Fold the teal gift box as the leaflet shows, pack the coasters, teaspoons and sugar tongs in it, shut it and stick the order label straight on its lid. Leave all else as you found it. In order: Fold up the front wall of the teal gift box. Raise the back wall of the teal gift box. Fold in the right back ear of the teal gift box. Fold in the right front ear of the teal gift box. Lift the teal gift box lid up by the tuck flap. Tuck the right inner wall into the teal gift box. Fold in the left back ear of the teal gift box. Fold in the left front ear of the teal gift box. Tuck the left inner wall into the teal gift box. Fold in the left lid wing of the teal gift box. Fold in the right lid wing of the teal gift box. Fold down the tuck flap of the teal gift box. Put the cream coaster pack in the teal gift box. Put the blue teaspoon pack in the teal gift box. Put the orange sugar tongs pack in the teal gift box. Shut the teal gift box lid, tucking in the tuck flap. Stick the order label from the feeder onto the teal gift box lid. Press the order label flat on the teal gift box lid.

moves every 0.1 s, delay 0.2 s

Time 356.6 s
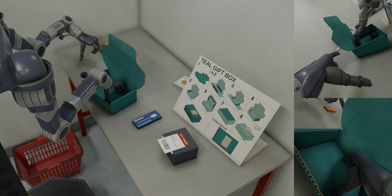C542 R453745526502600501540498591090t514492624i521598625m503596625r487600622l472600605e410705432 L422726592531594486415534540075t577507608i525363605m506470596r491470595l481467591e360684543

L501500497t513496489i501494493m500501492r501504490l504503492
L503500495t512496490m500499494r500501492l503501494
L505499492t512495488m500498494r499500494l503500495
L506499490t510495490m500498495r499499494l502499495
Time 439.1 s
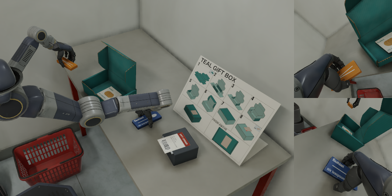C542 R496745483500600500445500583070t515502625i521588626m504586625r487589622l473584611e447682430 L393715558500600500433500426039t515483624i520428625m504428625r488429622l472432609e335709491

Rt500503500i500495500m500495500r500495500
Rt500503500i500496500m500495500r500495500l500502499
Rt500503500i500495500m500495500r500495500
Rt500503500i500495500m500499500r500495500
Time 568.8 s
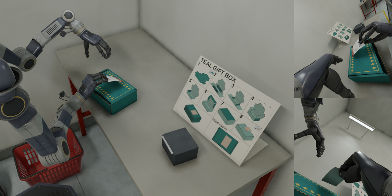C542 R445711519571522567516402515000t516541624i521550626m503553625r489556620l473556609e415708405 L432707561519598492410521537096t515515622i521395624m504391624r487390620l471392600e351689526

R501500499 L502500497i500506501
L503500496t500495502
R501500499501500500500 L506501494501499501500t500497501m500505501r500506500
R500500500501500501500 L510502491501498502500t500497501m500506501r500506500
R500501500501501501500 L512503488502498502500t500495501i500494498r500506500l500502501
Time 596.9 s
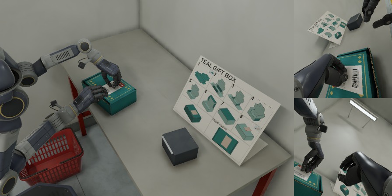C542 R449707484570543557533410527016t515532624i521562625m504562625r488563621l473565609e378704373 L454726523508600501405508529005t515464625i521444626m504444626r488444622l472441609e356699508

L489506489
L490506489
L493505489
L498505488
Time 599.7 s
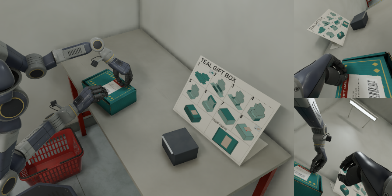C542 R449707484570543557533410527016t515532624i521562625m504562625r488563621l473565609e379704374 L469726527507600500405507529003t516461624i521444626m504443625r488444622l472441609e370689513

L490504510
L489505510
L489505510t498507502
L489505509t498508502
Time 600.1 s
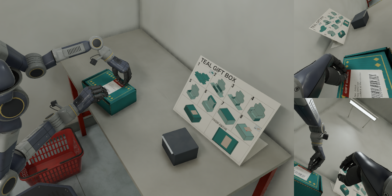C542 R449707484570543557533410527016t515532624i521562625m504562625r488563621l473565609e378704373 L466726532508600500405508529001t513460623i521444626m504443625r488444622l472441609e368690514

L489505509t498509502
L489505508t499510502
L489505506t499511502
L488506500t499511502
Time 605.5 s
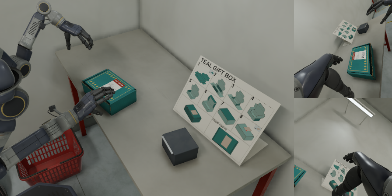C542 R456697461570547553537412529096t515488623i521605624m504606625r487607622l472601604e367694361 L413689554519598498404519522096t515513623i521394624m504394625r487393622l473399604e345695520

hold
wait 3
R499500498
hold
hold
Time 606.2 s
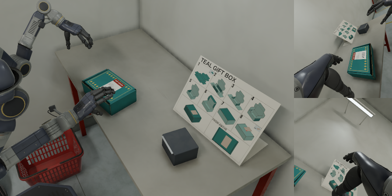C542 R456697461570547553538412529096t515488623i521605624m504606625r487607622l472602604e367694361 L413689554519598498404519521096t515513623i521394624m504394625r487393622l473399604e345695520

hold
hold
hold
hold
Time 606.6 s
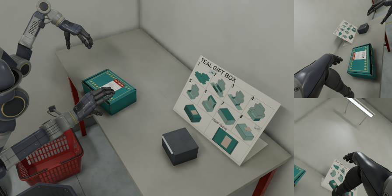C542 R455697461570547553538412529096t515488623i521605624m504606625r487607622l472602604e367694361 L413689554519598498404519522096t515513623i521394624m504394625r487393622l473399604e345695520

hold
hold
hold
hold
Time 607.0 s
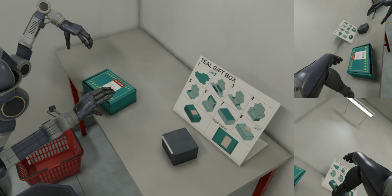C542 R455697461570547553538412529096t515488623i521605624m504606625r487607622l472602603e367694361 L413689554519598498404519522096t515513623i521394624m504394625r487393622l473399604e345695520

done
